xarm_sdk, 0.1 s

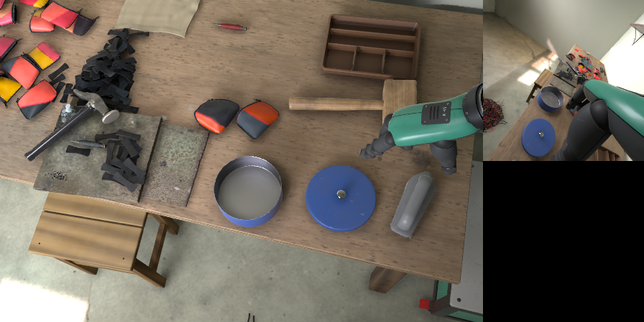R 520 138 321, 0 0 -100, 100 0 0, 83, tips 21 -14 152, 22 125 154, 9 54 95. Camera 619 507 1105, 20 -36 -91, -96 -26 -11
arm.set_servo_cartesian([519.7, 137.8, 321.0, 180.0, 0.0, 90.0])
arm.set_gripper_position(591)
arm.move_thumb(21.4, -13.7, 151.9)
arm.move_index(21.9, 124.6, 154.4)
arm.move_middle(8.6, 54.1, 95.2)

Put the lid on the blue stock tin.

arm.set_servo_cartesian([530.1, 133.1, 303.8, 180.0, 0.0, 90.5])
arm.set_gripper_position(502)
arm.move_thumb(21.4, -2.7, 152.9)
arm.move_index(20.9, 113.6, 154.4)
arm.move_middle(8.3, 54.5, 93.2)
